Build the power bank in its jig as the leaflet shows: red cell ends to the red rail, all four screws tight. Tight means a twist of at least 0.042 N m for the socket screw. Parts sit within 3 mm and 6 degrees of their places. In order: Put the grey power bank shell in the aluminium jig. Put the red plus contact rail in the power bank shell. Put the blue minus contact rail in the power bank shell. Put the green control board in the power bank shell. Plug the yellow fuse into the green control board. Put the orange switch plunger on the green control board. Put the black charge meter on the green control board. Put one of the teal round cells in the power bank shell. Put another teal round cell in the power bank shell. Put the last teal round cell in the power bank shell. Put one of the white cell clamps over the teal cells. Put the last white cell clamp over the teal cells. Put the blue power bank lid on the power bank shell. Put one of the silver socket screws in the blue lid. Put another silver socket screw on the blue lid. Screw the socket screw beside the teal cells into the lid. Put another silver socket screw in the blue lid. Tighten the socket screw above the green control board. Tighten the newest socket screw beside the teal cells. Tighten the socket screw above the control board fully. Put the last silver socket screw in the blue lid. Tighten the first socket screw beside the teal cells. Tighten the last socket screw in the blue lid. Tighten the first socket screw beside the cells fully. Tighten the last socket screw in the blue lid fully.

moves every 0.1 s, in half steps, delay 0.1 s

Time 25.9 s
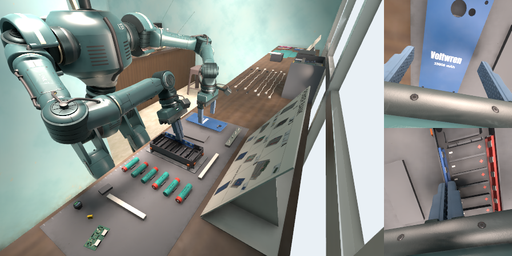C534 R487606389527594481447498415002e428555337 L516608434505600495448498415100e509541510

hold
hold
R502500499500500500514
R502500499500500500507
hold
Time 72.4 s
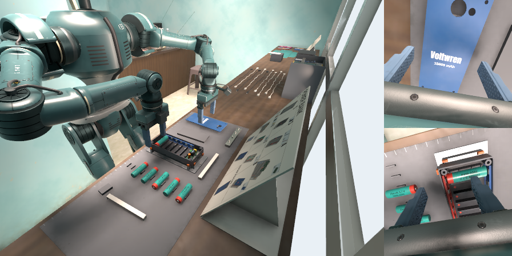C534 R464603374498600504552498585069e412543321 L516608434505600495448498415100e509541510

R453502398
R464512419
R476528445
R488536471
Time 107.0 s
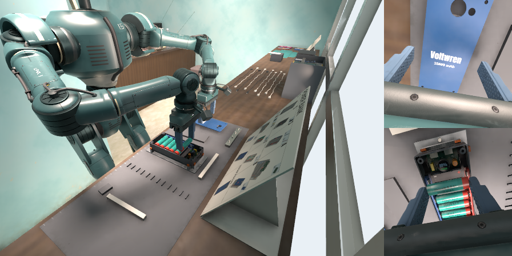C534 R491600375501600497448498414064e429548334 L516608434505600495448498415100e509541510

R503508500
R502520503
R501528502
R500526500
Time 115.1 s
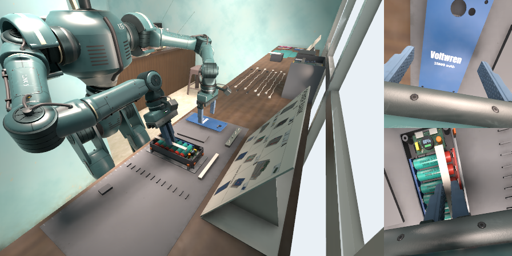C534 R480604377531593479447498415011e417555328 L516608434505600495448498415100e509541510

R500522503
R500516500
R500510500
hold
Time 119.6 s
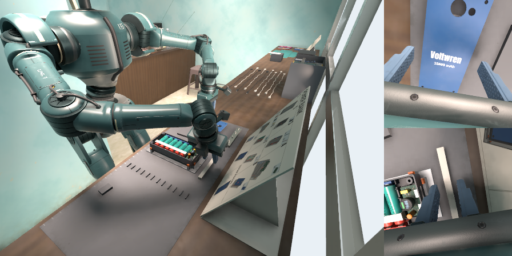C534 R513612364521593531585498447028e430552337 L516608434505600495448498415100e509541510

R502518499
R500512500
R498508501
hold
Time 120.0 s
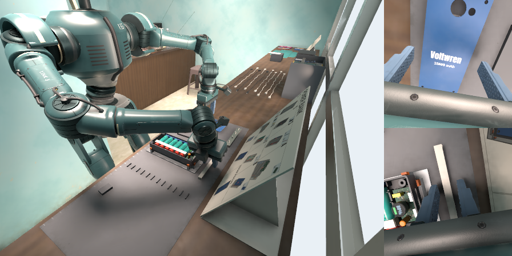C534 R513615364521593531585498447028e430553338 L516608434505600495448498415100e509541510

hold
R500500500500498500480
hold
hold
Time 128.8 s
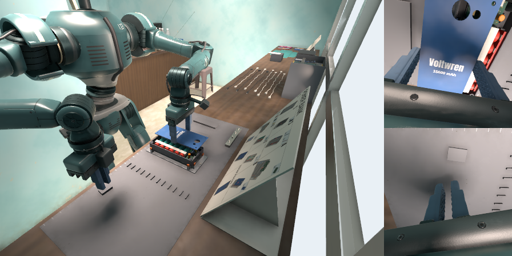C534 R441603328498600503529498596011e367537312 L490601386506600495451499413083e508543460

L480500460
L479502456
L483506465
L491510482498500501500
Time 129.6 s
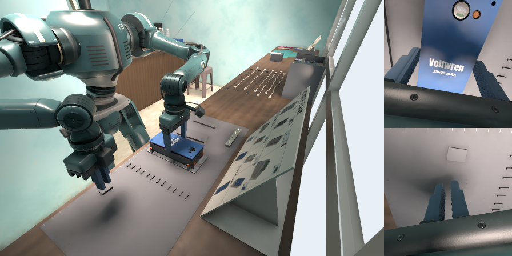C534 R441603328498600503529498596011e367537312 L486604378505600495451498413083e504545452

L500508500
hold
hold
hold
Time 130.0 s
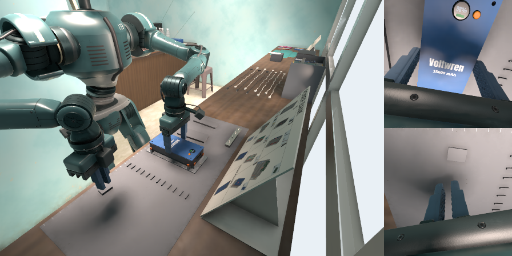C534 R441603328498600503529498596011e367537312 L486605377505600495451498413083e503545452

L501502502500500500514
L501502502500500500509
hold
hold
L500492500
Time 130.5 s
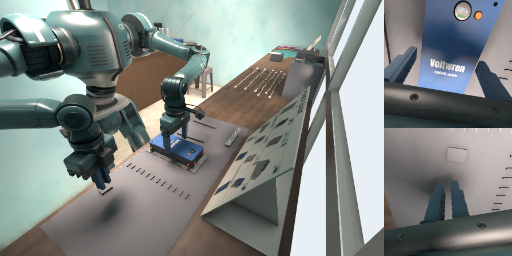C534 R442603328498600503529498596011e367538312 L486605378505600495451498413092e503545452

L500480500
L508474504500498500500
L522480513500494500500
L548488527500488500500
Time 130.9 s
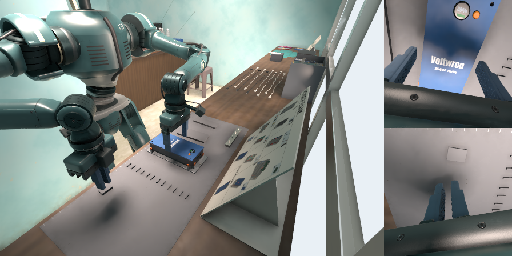C534 R441603328498600503529498596011e367538312 L487602378505600495452498412092e505543453

L577494545500480500500
L599496558500474500460
L612500565500472500460
L618504569500472500460
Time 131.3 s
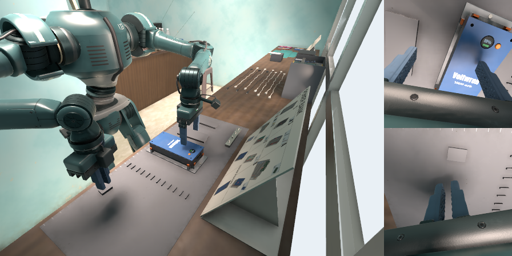C534 R441603328498600503529498596011e367537312 L504600388506600496466498406086e510542467

L615506569500470500460
L618512569502470499460
L618520569502470499460
L618526569500470500463
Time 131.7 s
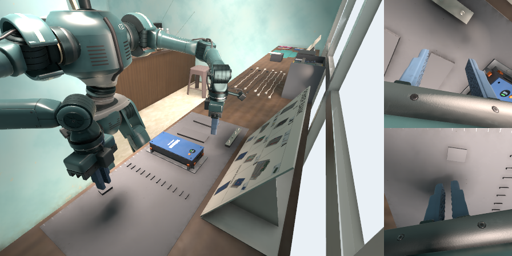C534 R441603328498600503529498596011e367537312 L529602403507600497486498401050e512542479

L611526564500472500500
L590522549500478500500
L564514534499486498500
L533508517500492497500
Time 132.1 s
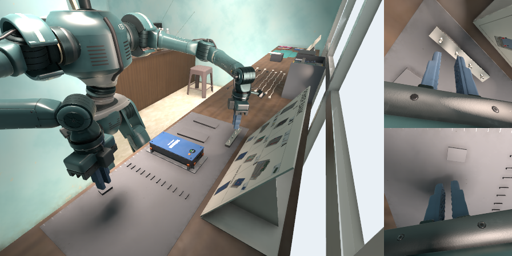C534 R441603328498600503529498596011e367537312 L550607416506600499505498400017e512543482

L513502508
hold
hold
L494506502
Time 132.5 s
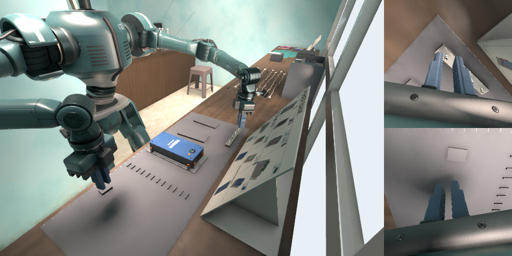C534 R441603328498600503529498596011e367538312 L553608417507600499507498400017e512543482

L488512504
L491516504
L497514502
L498512501
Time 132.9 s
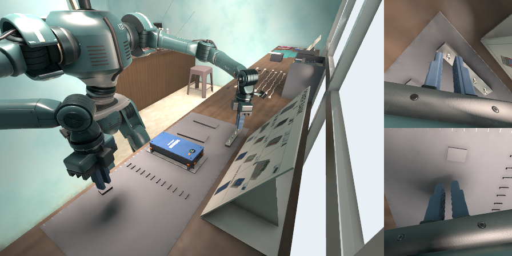C534 R441603328498600503529498596011e367538312 L552610418507600499507498400017e512544483

L500508500
L500504500
hold
L499500498500500500483
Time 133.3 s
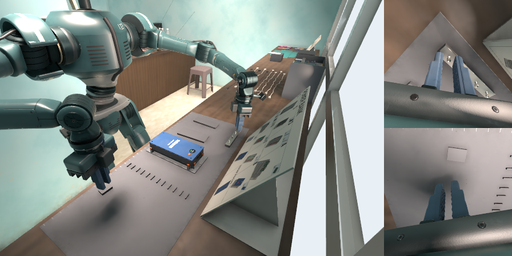C534 R441603328498600503529498596011e367538312 L552611418507600499507498400017e512545483

hold
L500500500
hold
hold
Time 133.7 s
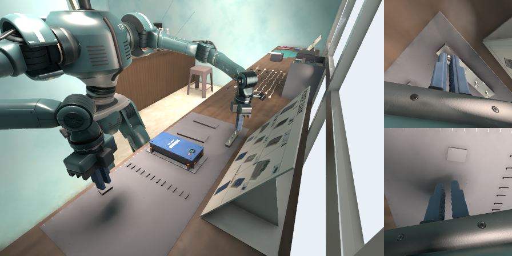C534 R441603328498600503529498596011e367538312 L551611418507600499507498400006e512545483

hold
L500486500
L499470498
L488446494500498500500
L473434488498494501500
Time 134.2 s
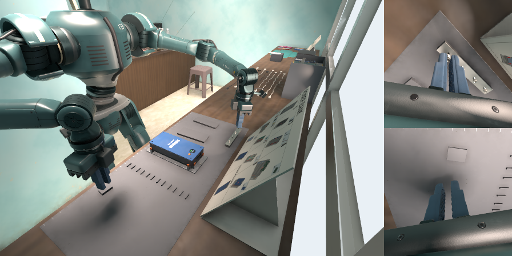C534 R442603328498600503529498596011e367538312 L551606418507600499508498400006e513543484

L447444477498490501500
L422470466501484502500
L400490458501480502500
L388496452501478502500
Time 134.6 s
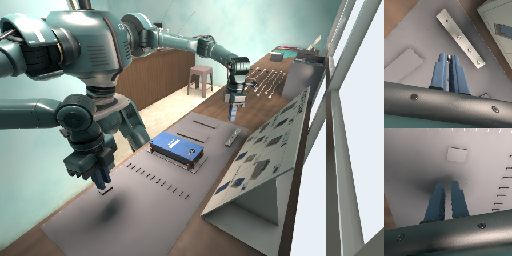C534 R441603328498600503529498596011e367538312 L536598411508600499518498402006e513540484

L380500451501476502500e497506472
L383502451500476500500e495506461
L384502453500476500500e493508455
L382500454498476501500e491508449
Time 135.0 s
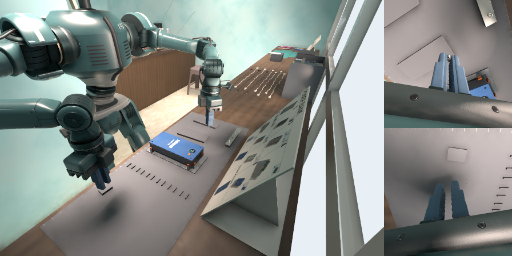C534 R441603328498600503529498596011e367537312 L511598402508600501535498406006e512542476

L382498454500476503500e487510440
L385498454501476502500
L384500453500476500500
L387502453500476500500
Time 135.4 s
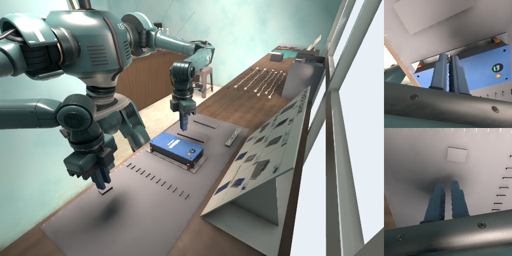C534 R441603328498600503529498596011e367537312 L486597392507600502550498414006e508544463

L395502457500478500500
L405500461498480501500
L431500472498486501500
L457502483500490500500
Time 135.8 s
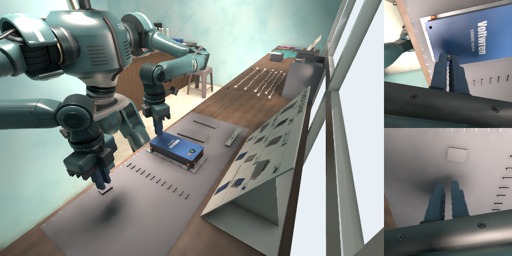C534 R441603328498600503529498596011e367537312 L467598385507600503562498421006e502546449

L481502492
L493500498
hold
hold
hold
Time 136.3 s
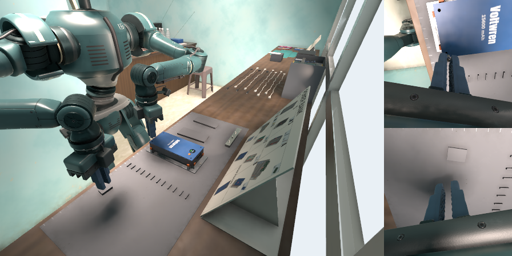C534 R441603328498600503529498596011e367537312 L464598384507600503564498423006e500547447

L497504500
L494508499
L493510500
L496508501
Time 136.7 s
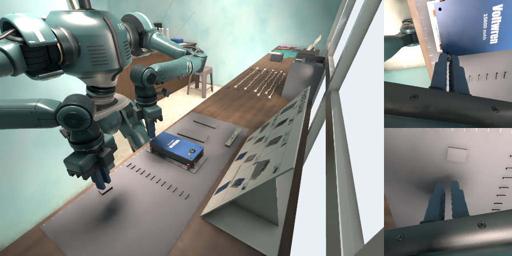C534 R441603328498600503529498596011e367537312 L463599384507600503564498423006e500547447

L498508501
L498508501
L498508501
L500508500
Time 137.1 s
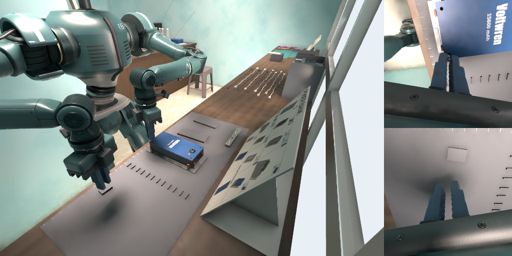C534 R441603328498600503529498596011e367537312 L463601384507600503564498423006e500548447

L500508500
L500508500
L500506500
L500500500
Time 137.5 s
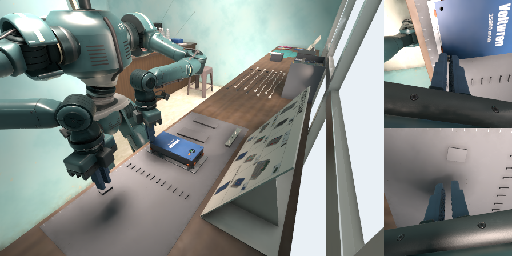C534 R441603328498600503529498596011e367537312 L463602384507600503564498423006e500549447

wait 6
L500502500
L500504500
L500508500
hold
hold
hold
hold
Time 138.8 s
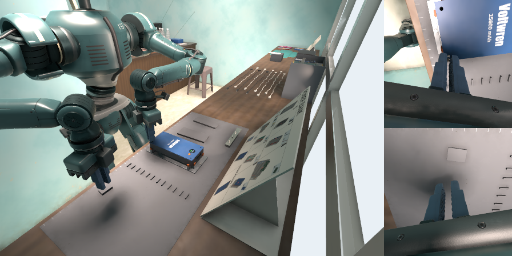C534 R441603329498600503529498596011e367537312 L463602384507600503564498423006e500549447

hold
L501506502
L502506499
L499506498
L497508500
hold
L498506504
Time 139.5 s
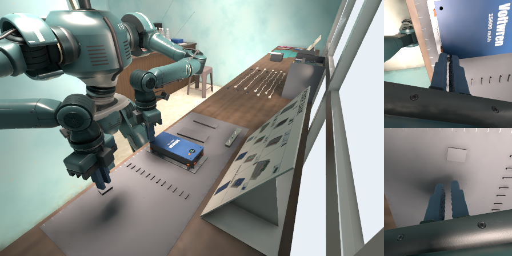C534 R441603329498600503529498596011e367537312 L463602384507600503564498423006e500549447

hold
L498508507501500502500
L499508506
L502508506
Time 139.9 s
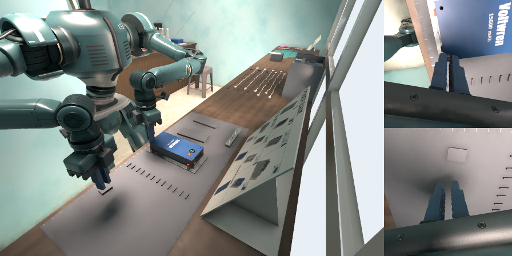C534 R441603328498600503529498596011e367537312 L463602384507600502564497423006e500549448

L505506506
L504508505
L503508500
L500508503
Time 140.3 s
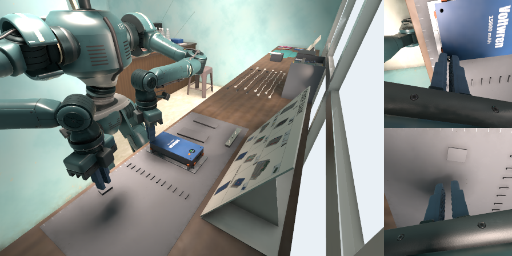C534 R441603328498600503529498596011e367537312 L463602384507600503564498423006e500549448

hold
hold
L500502503
L498504501
L498506501500500500500
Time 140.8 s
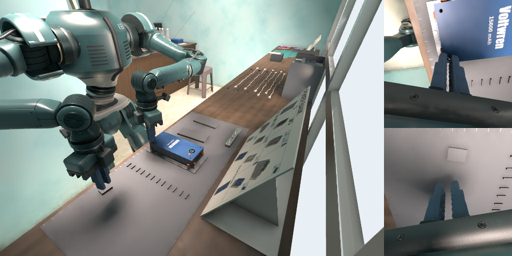C534 R441603328498600503529498596011e367537312 L463603384507600503564498423006e500549448

L498508501
L500506503
L500506503
L501508502
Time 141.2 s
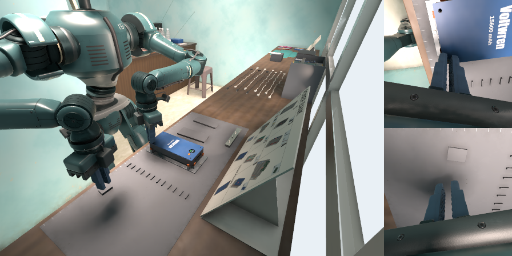C534 R441603328498600503529498596011e367537312 L463604384507600502564497423006e500550448

L501510502500500500500
hold
L500510500
L500508500
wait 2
L500500500
hold
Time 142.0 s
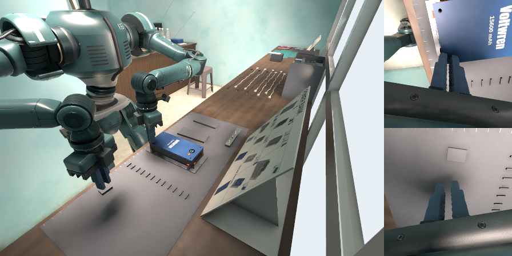C534 R441603329498600503529498596011e367537312 L463604384507600502564497423006e500550448

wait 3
L500502500
L500502500500504500500
L500504500500530500500
L500502500500560500500
